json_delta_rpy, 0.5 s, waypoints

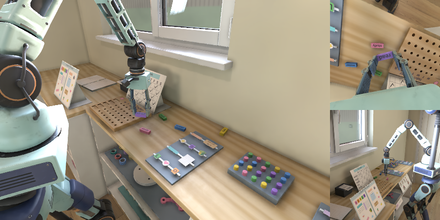R 389 286 857, 0 1 -100, -80 59 0, 53. Base. Camera 204 -481 1281, 33 82 -48, 92 -38 -2

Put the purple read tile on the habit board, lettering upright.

{"arm": {"position": {"x": -60.6, "y": 192.8, "z": 0.1}, "rotation": {"roll": 0.1, "pitch": 0.3, "yaw": -20.7}, "grip": 0.32}, "base": {"forward": -0.1, "left": 0.1, "turn_left": 0.0}}
